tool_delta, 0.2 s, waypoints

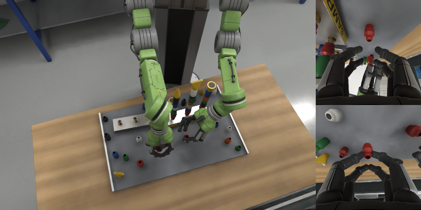R 22 893 243, 5 97 -25, 98 0 21, 13, tips 18 -15 146, 18 14 146, -18 6 146, -18 -6 146. L 125 896 315, -59 77 -25, 39 0 -92, 28, tips 18 22 146, 18 -21 147, -18 -21 147, -18 21 147. Base. Camera 992, 1 89 45, 100 -1 0

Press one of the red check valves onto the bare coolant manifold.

R540487474499498499487t500509497i500485494m500486494r500514494 L500500500500500500501t500500500i500500500m500500500r500500500 B500500500
